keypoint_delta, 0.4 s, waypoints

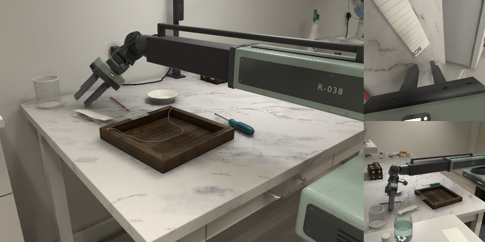R -331 336 1020, -71 67 -20, -55 -71 -44, 32. Camera 368, 0 38 93, 100 0 0

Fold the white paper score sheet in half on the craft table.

R500458499500501501500501501
